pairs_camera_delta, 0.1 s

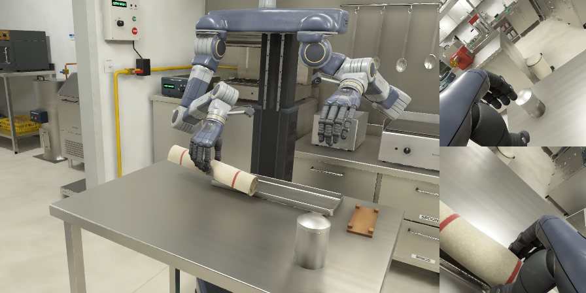R -32 64 1117, -3 96 28, -49 23 -84, 40, tips 18 1 124, 19 57 127, 3 55 127, -13 53 122, -28 55 108. L 264 -18 895, -21 98 -1, 49 12 86, 49, tips 15 -14 124, 21 -79 125, 4 -79 126, -12 -80 122, -28 -81 109. Base. Camera 448, 3 -96 -28

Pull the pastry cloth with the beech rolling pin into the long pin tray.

R: position x=+25 y=-1 z=-5 rotation rx=-0.1 ry=-0.7 rz=-0.7 grip=-15 thumb thumb_x=-2 thumb_y=+34 thumb_z=-3 index index_x=+1 index_y=-19 index_z=-8 middle middle_x=+1 middle_y=-10 middle_z=-5 ring ring_x=+0 ring_y=-5 ring_z=-2 little little_x=+0 little_y=+0 little_z=+0 | L: position x=+0 y=+0 z=+0 grip=-1 thumb thumb_x=+0 thumb_y=+0 thumb_z=+0 index index_x=+0 index_y=-1 index_z=+0 middle middle_x=+0 middle_y=-1 middle_z=+0 ring ring_x=-1 ring_y=+0 ring_z=+0 little little_x=+0 little_y=+0 little_z=+0 | base forward=+0 left=+0 turn_left=+0.0
